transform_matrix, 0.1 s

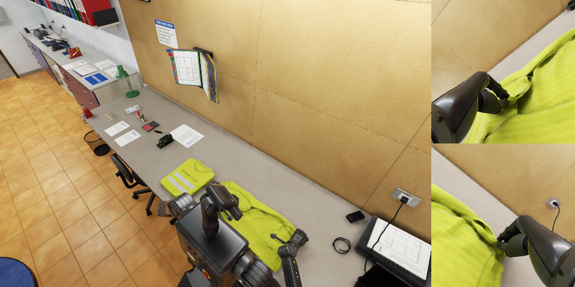R 466 -218 36, 42 0 -91, 91 0 42, 0, tips 15 39 125, 22 51 126, 3 48 125, -13 47 121, -28 49 109. L 376 185 51, 42 -1 -91, -91 0 -42, 0, tips 13 -39 124, 22 -50 126, 7 -51 126, -13 -47 121, -28 -49 109. Base. Camera -244 -351 1359, 49 55 -68, 71 -70 -6
right matrix: 0.000 0.908 0.419 0.466 1.000 0.002 -0.004 -0.218 -0.004 0.419 -0.908 0.036; gripper: 0.000; thumb: 0.015 0.039 0.125; index: 0.022 0.051 0.126; middle: 0.003 0.048 0.125; ring: -0.013 0.047 0.121; little: -0.028 0.049 0.109
left matrix: -0.005 -0.908 0.420 0.376 -1.000 0.003 -0.006 0.185 0.004 -0.420 -0.908 0.051; gripper: 0.000; thumb: 0.013 -0.039 0.124; index: 0.022 -0.050 0.126; middle: 0.007 -0.051 0.126; ring: -0.013 -0.047 0.121; little: -0.028 -0.049 0.109
base: 0.000 0.000 0.000

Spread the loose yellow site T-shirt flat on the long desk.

right matrix: 0.000 0.910 0.414 0.468 1.000 0.001 -0.002 -0.218 -0.003 0.414 -0.910 0.037; thumb: 0.021 0.080 0.101; index: 0.018 0.026 0.114; middle: 0.005 0.037 0.119; little: -0.028 0.050 0.109
left matrix: -0.005 -0.910 0.415 0.379 -1.000 0.003 -0.005 0.186 0.003 -0.415 -0.910 0.054; thumb: 0.020 -0.079 0.101; index: 0.018 -0.025 0.113; middle: 0.005 -0.038 0.119; ring: -0.013 -0.048 0.122; little: -0.027 -0.049 0.109
